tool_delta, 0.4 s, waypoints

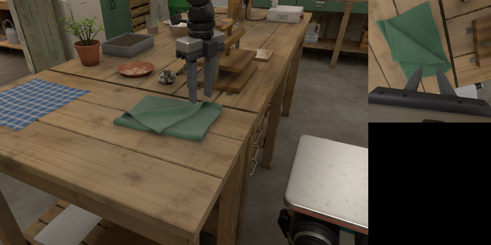R 39 355 714, 0 100 0, 77 0 64, 46. Camera 1280, -1 53 85, 100 2 0

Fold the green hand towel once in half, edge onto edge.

R509407488501501445500
